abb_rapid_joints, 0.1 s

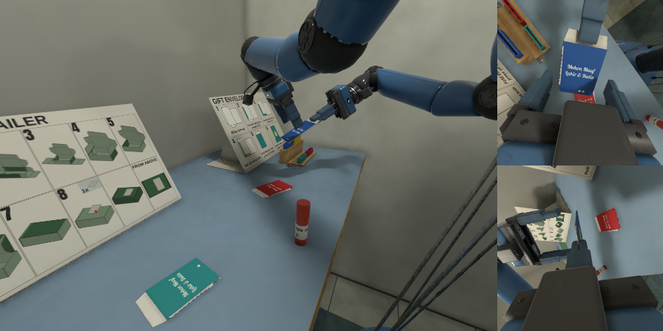R joints 27 -6 109 58 -90 15, 470 -200 201, 48 70 -52, -30 -43 -85, 0. L joints -27 36 64 32 -102 -92, 516 -134 201, -29 -43 -85, -83 56 0, 85. Torso joints 746. Base. Camera 126 468 321, 65 -68 -35, -73 -69 -2
T_ROB_R: MoveAbsJ [26.5,-6.2,108.6,57.7,-89.9,14.8], vmax, fine, tool0;
T_ROB_R: g_MoveTo 0.0;
T_ROB_L: MoveAbsJ [-26.9,35.7,63.5,31.7,-101.7,-91.5], vmax, fine, tool0;
T_ROB_L: g_MoveTo 85.2;
Set_torso [746.4];
Set_base [0.0,0.0,0.0];

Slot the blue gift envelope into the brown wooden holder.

T_ROB_L: MoveAbsJ [-26.7,35.8,63.8,31.8,-102.3,-91.5], vmax, fine, tool0;
Set_base [0.1,0.1,0.0];
